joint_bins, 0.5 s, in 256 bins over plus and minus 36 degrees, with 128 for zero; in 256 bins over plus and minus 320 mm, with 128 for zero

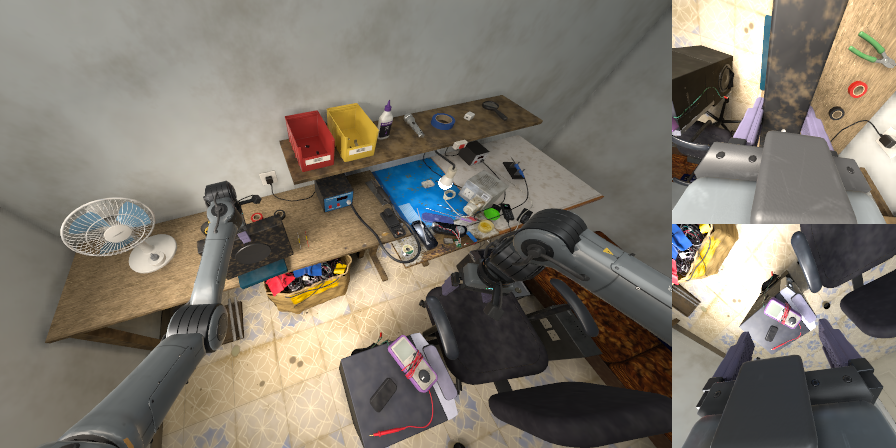R joints 90 50 -96 99 -84 -1 139, 488 -292 1210, 0 0 -100, 0 -100 0, 94. L joints 37 12 10 62 17 -101 94, 603 432 1113, 0 0 -100, 82 58 0, 54. Torso joints 690. Base. Camera 230 14 1813, 56 11 -82, 19 -98 0

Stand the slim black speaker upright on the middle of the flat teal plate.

128 128 128 128 128 128 128 255 130 129 132 121 126 133 125 119 128 128 128 128
